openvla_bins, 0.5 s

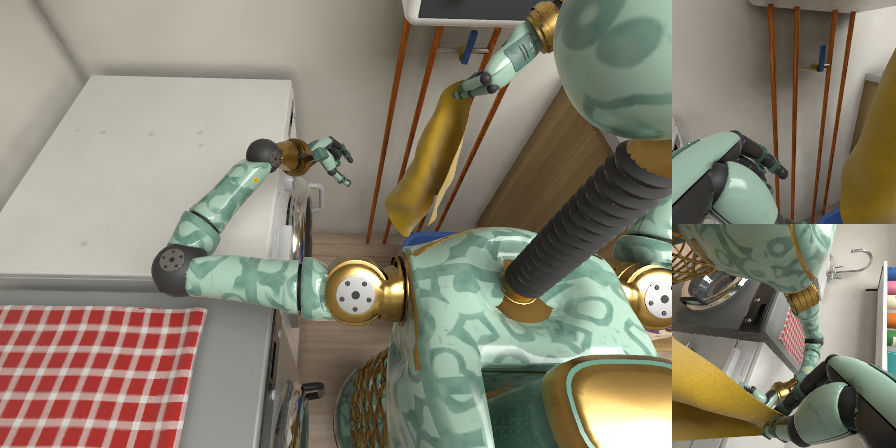R 196 -209 554, -48 4 87, -63 68 -38, 0, tips 12 34 105, 14 45 106, 5 38 53. L 23 -109 710, 68 47 57, -11 83 -55, 32, tips 12 -9 105, 12 -70 105, 5 -37 62. Camera 1439, 2 -56 -83

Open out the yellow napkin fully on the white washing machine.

128 153 133 101 117 71 0 128 128 128 128 128 128 128 128 128 130 136 135 128 135 133 101 128 128 128 128 128 128 128 128 128
